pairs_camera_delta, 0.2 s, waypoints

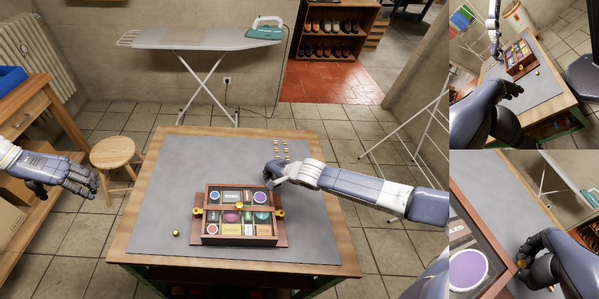R 169 119 794, -2 64 77, -36 -72 59, 9, tips 15 35 123, 24 60 125, 5 59 124, -10 40 59, -21 40 54. L -397 116 550, 0 67 74, -100 4 -4, 96, tips 15 12 123, 21 -106 124, 4 -106 125, -13 -107 122, -28 -104 102. Base. Camera 698, 0 -67 -74

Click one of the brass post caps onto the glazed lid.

R: position x=+0 y=-16 z=-18 grip=-9 thumb thumb_x=+2 thumb_y=+23 thumb_z=-10 index index_x=-3 index_y=-13 index_z=-5 middle middle_x=+0 middle_y=-12 middle_z=-6 ring ring_x=+0 ring_y=+1 ring_z=-2 little little_x=+0 little_y=+1 little_z=-1 | L: position x=+0 y=+0 z=+0 | base forward=+0 left=+0 turn_left=+0.0
